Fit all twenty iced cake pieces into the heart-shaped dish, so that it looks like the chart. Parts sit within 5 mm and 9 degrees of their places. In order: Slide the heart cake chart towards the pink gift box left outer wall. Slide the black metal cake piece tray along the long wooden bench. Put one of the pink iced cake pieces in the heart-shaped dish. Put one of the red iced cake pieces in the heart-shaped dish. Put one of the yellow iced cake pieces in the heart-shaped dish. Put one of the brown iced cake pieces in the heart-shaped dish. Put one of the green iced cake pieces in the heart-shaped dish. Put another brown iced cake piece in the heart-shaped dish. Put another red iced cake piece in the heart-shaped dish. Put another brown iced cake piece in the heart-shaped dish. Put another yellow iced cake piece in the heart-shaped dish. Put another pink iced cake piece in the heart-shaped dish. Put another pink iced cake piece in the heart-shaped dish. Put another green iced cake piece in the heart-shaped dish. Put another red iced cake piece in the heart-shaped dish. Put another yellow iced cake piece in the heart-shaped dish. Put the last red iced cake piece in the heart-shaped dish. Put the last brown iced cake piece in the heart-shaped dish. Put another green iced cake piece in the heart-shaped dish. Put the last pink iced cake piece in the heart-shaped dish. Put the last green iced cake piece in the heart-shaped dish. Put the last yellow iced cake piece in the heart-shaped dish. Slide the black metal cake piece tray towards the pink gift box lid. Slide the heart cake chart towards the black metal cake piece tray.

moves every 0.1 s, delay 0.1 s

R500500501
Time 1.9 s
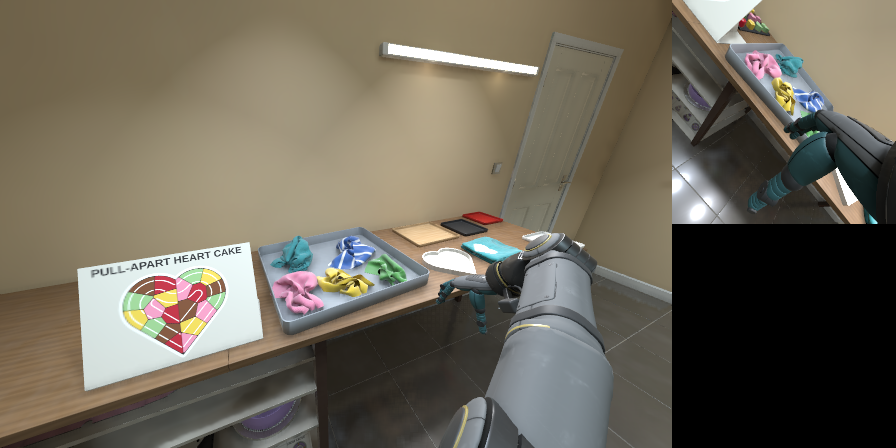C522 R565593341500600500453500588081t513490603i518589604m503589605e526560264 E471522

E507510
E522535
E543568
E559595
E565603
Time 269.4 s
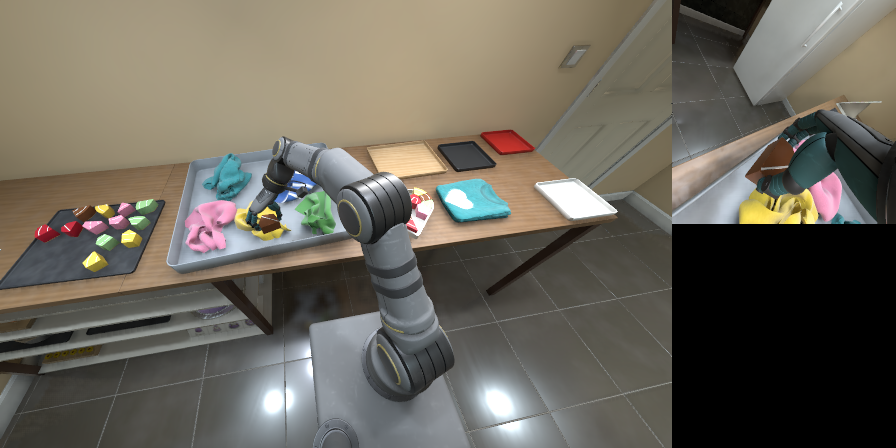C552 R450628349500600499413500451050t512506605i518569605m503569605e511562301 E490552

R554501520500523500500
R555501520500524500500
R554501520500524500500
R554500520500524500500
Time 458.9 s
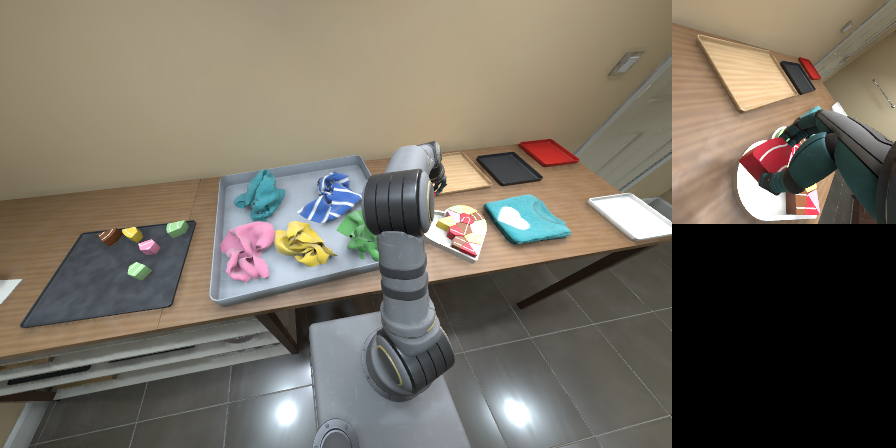C552 R577632380499600500589501545044t513511604i518568605m504568605e519559301 E490552

R552518506500521499500
R544532505498518499500
R529544504498512498500
R516548502497506498500
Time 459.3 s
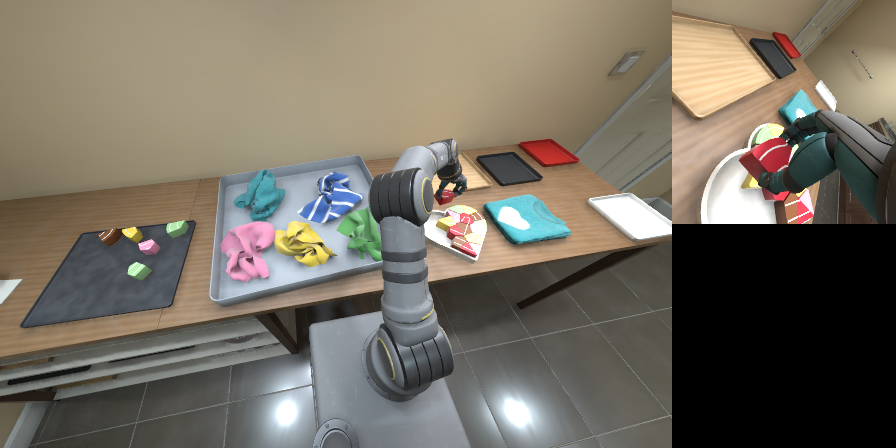C552 R593636382500600499597500524044t513511605i518568605m504567605e524568312 E490552

R507541501
R503530500498501499500
R501517501
hold
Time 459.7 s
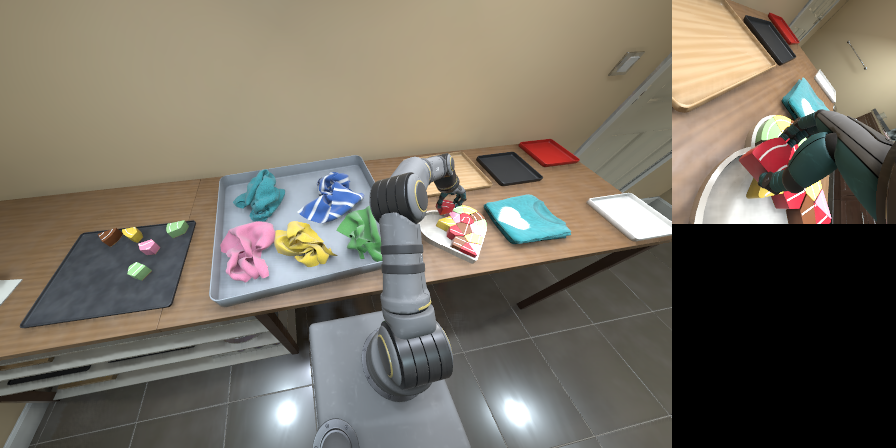C552 R598649382502600496598499518044t513511605i518568605m504567605e526576318 E490552

hold
R500501500
hold
hold
hold
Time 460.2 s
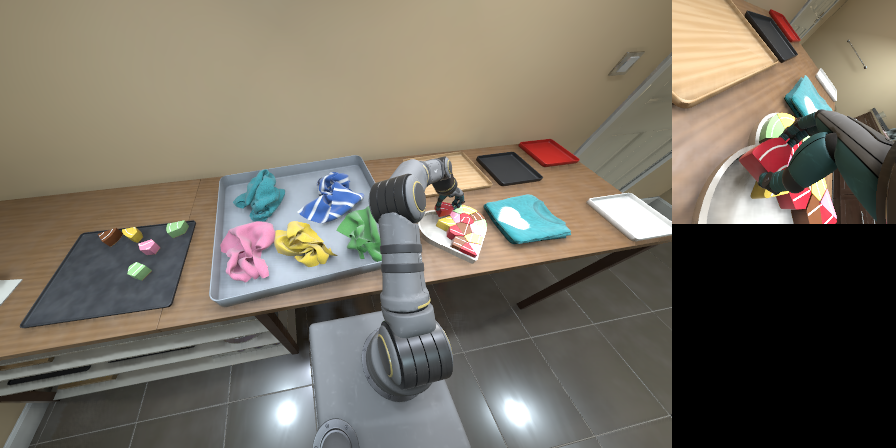C552 R598651382502600496598499518044t513511605i518568605m504567605e526577319 E490552

R500500499501499500500
R499501499
R498502499502498501500
R498503499502498501500
R499505499502498501500
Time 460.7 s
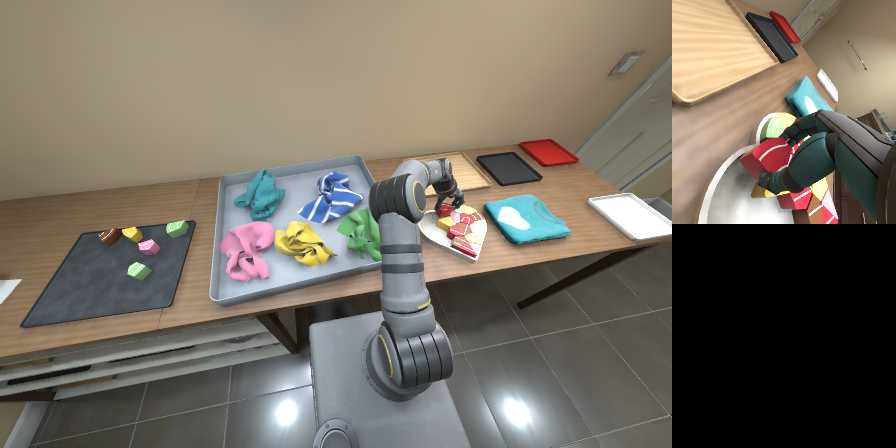C552 R597651382502600497598499519044t513511605i518568605m504567605e526577319 E490552

R500505499
R500506499
R500506500
R500507500t499506499i500497500
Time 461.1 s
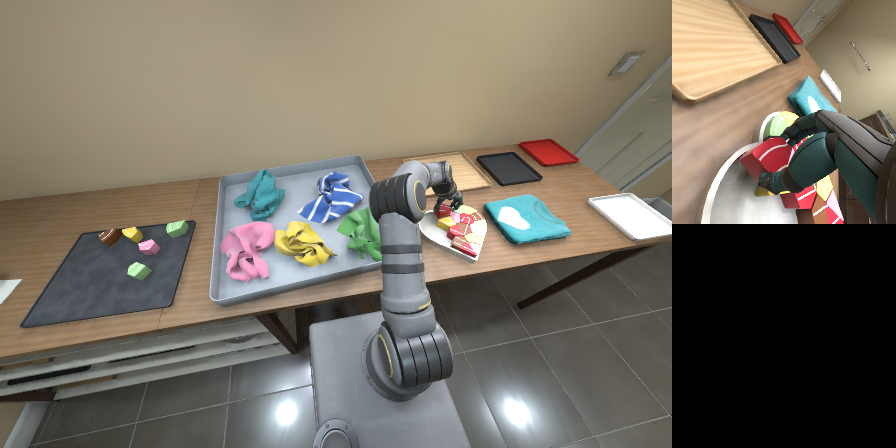C552 R597653382501600498598499521044t513511605i518568605m504567605e526576318 E490552

R501506500
R502505498
hold
R502502498
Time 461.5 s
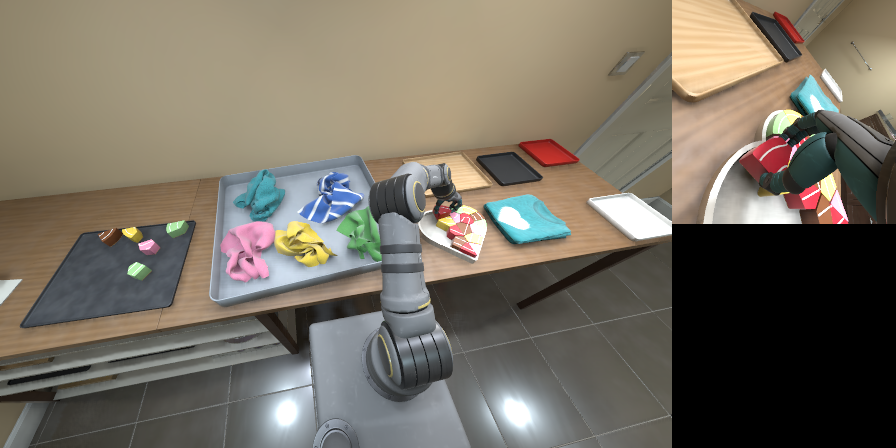C552 R597655382501600499598499521044t513511604i518568605m504568605e526577319 E490552

hold
hold
hold
hold
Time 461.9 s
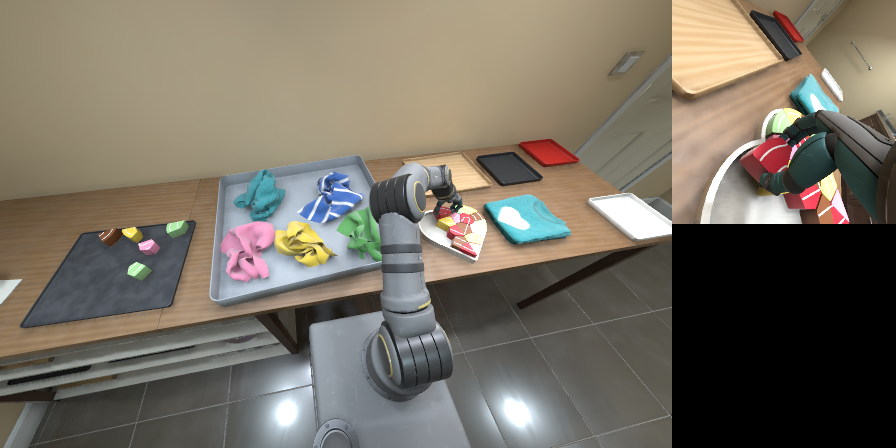C552 R598655381501600499598500521044t513511604i518568605m504568605e526577319 E490552

hold
R501500500
R501500500501501500500
R501501500
hold
R500502501
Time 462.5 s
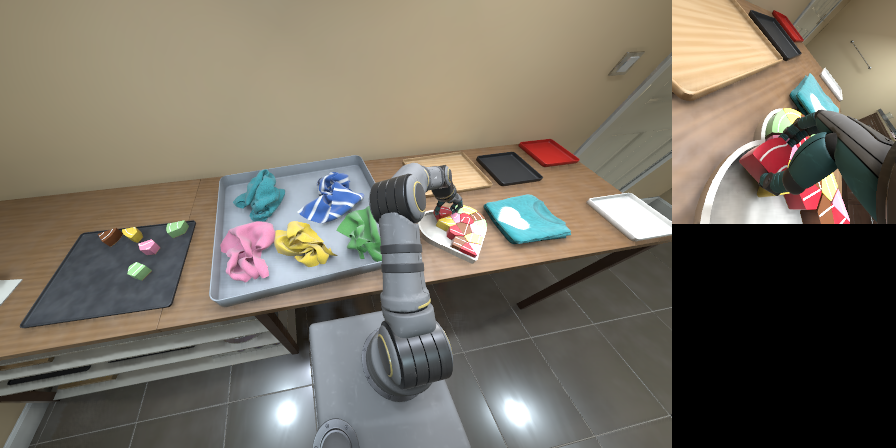C552 R598656381501600499598499520044t513511604i518568605m504568605e526577319 E490552

R500502501500501500500
R500503501
hold
R501502500
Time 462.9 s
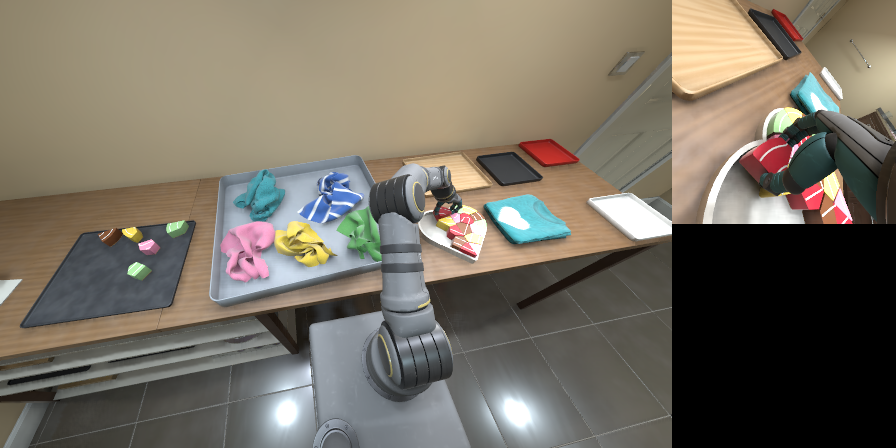C552 R598657381501600499598499519044t513511604i518568605m504568605e526578319 E490552

hold
R501501500
R500501500
hold
Rt501506500
hold
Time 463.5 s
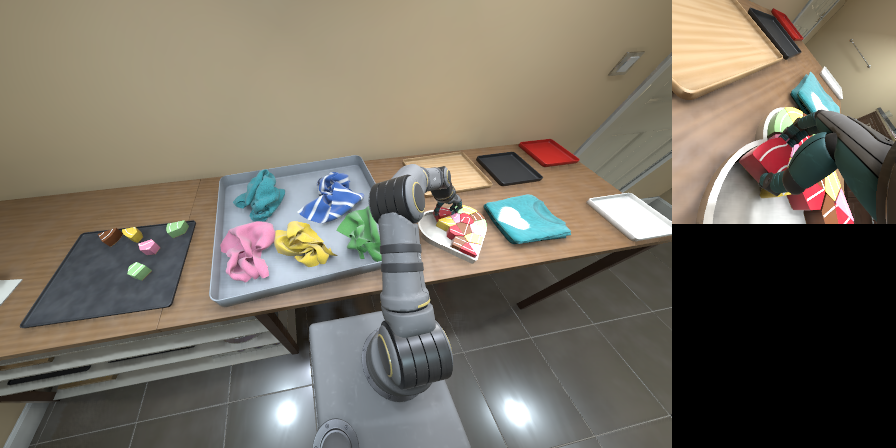C552 R598657381501600499598499519044t512511604i518568605m504568605e526578320 E490552

hold
Rt500503500i500498500m500499500
Rt499500500i500499500m500500501
Rt500499500i500501500m500501500
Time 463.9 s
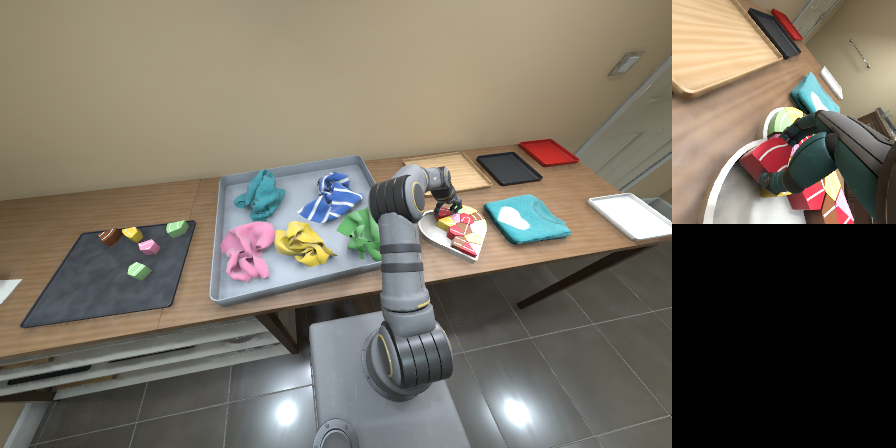C552 R598657381501600499598499519045t513510604i518568605m504568605e526578320 E490552

Rt500499500i500502500m500502500
Rt500498500i500503500m500503500
Rt500497500i500504500m500504500
hold
